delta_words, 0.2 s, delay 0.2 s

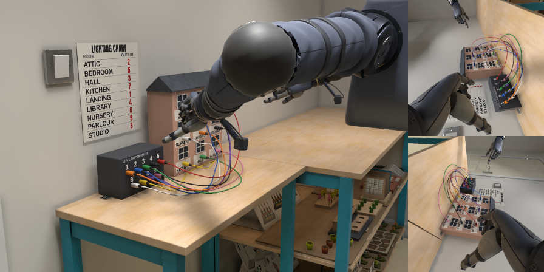R 249 205 1526, -66 55 51, -68 -13 -72, 69, tips 15 -12 123, 15 101 125, 6 44 74, -10 40 66, -21 39 60. L -65 208 1039, -74 52 43, -38 19 -90, 71, tips 15 12 123, 15 -104 124, 7 -43 74, -10 -40 66, -22 -39 60. Base. Camera 1199, 0 21 98, 100 1 0

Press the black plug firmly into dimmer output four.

done
